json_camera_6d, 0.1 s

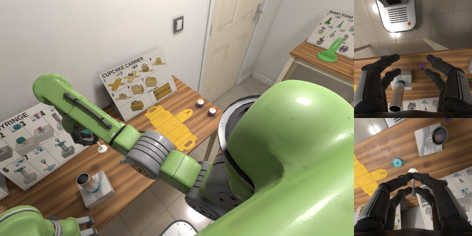R -323 78 640, 0 61 79, -93 30 -23, 0, tips 18 -6 145, 18 6 145, -18 10 146, -18 -9 147. L -303 372 516, 0 62 79, -83 44 -35, 56, tips 19 36 147, 18 -36 146, -18 -35 147, -18 36 147. Base. Camera 817, 0 -62 -79
{"right": {"position": [-0.323, 0.078, 0.640], "rotation": [0.377, 0.733, -0.566, -0.926, 0.297, -0.232], "gripper": 0.000, "thumb": [0.018, -0.006, 0.145], "index": [0.018, 0.006, 0.145], "middle": [-0.018, 0.010, 0.146], "ring": [-0.018, -0.009, 0.147]}, "left": {"position": [-0.303, 0.372, 0.516], "rotation": [0.561, 0.654, -0.507, -0.828, 0.441, -0.348], "gripper": 0.056, "thumb": [0.019, 0.036, 0.147], "index": [0.018, -0.036, 0.146], "middle": [-0.018, -0.035, 0.147], "ring": [-0.018, 0.036, 0.147]}, "base": [0.000, 0.000, 0.000]}

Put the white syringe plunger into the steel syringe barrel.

{"right": {"position": [-0.337, 0.099, 0.591], "rotation": [0.085, 0.783, -0.616, -0.996, 0.066, -0.053], "gripper": 0.000, "thumb": [0.018, 0.001, 0.142], "index": [0.018, -0.005, 0.140], "middle": [-0.018, -0.003, 0.141], "ring": [-0.018, 0.006, 0.140]}, "left": {"position": [-0.303, 0.372, 0.517], "rotation": [0.561, 0.654, -0.507, -0.828, 0.440, -0.348], "gripper": 0.056, "thumb": [0.019, 0.036, 0.147], "index": [0.018, -0.036, 0.146], "middle": [-0.018, -0.036, 0.146], "ring": [-0.018, 0.036, 0.146]}, "base": [0.000, 0.000, 0.000]}
